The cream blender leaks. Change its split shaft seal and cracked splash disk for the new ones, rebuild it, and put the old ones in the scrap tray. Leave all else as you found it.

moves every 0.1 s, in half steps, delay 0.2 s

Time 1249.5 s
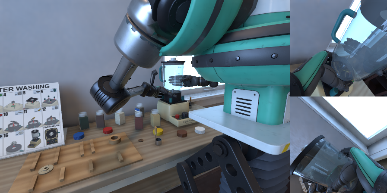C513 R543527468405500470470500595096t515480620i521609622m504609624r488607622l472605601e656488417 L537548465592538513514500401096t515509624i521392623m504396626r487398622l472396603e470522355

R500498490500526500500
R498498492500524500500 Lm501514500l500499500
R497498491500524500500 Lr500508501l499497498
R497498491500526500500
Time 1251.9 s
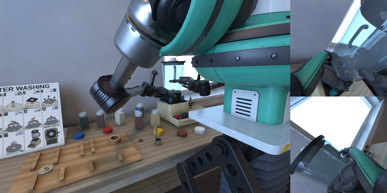C513 R543527463424500565565500576096t515481620i521609622m504609623r487608621l472605601e641509417 L537548465592537513514500401096t514509624i521392623m504396625r487397622l472395601e470522355

R495496497499518502500
R494496498499518502500
R494498498500518500500
R494498498500518500500e464510507
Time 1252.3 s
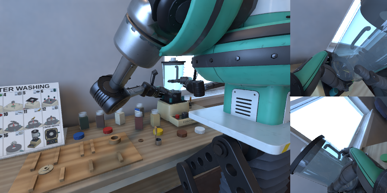C513 R543527463433500574574501567096t515481620i521610622m504609623r487608621l472605601e635513417 L537548466592537513514500401096t515509624i521392623m504396625r487398622l472395601e470522355

R494498498500516500500e463504511
R494498498500516500500e464502509
R496498499500516500500e467504506
R496498499500514500500e469502506
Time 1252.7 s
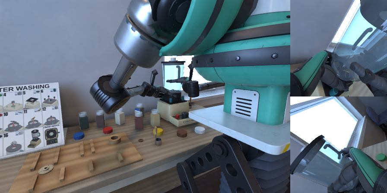C513 R542527462442500581581500558096t515481620i521610622m504609623r487608621l472605601e628515419 L537548466592537513514500401096t515509624i521392623m504396625r487398622l472395601e470522355

R496498499500512500500i500483504m500490501r501491502e472502505
R496496499500508500500e482502505
R497496501e491500503
hold
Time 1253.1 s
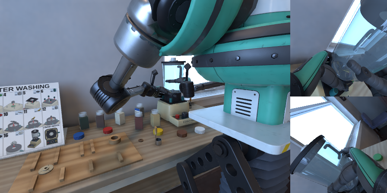C513 R542527462450500586586500550096t515481620i521610622m504609623r487608621l472605601e623515419 L537548466592538513514500401096t515509624i521392623m504396625r487398622l472395601e470522355

hold
Lt500474504i500518505m500508501r500504501
Lt500498501i500502501m500501500r500501500
Lt500501500i500500499m500499500r500499500l500499499
Li500500499m500498500r500498500l500498499
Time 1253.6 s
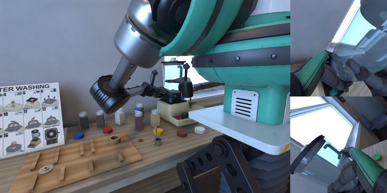C513 R542527462450500587587500550096t515481620i521610622m504609623r487608621l472605601e623515420 L537548466592538513514500401096t514513623i521390622m504395625r487397622l472395601e470522355

L504500498t500498501i500499499m500498500r500497500l500497498
Lt500499500m500497499r500497499l500497498
Lt501504498i500493495m500493496r500493496l500493494
Lt501506496i501490492r500493496
Lt501506496i501490491r501494497l500497498
